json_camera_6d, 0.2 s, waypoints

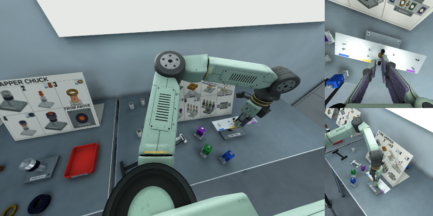R 382 73 536, 0 67 74, 89 -34 31, 14. Base. Head -12 48. Camera 543, 0 -67 -74
{"arm": {"position": [0.382, 0.073, 0.536], "rotation": [-0.459, -0.660, 0.595, 0.888, -0.341, 0.308], "gripper": 0.014}, "base": [0.000, 0.000, 0.000], "head": [-0.211, 0.837]}

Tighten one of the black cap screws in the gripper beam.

{"arm": {"position": [0.382, 0.073, 0.536], "rotation": [-0.451, -0.663, 0.598, 0.892, -0.335, 0.303], "gripper": 0.007}, "base": [0.000, 0.000, 0.000], "head": [-0.212, 0.836]}
